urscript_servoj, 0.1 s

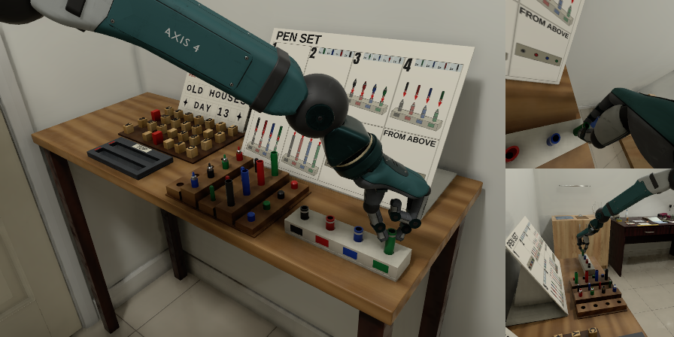R joints 29 58 66 20 0, 712 -342 864, 0 0 -100, 88 -48 0, 1, tips 16 35 124, 16 58 125, 7 45 63. Torso joints 605. Camera 322 -692 1257, 39 78 -48, 88 -48 -7
servoj([0.5031, 1.0110, 1.1451, 0.3423, -0.0049])
rq_move(251)
set_thumb([0.016, 0.035, 0.124])
set_index([0.016, 0.058, 0.125])
set_middle([0.007, 0.045, 0.063])
set_torso([0.605])

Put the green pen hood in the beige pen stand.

servoj([0.5029, 1.0186, 1.1436, 0.3362, -0.0048])
rq_move(255)
set_thumb([0.017, 0.047, 0.120])
set_index([0.018, 0.046, 0.121])
set_middle([0.007, 0.045, 0.062])
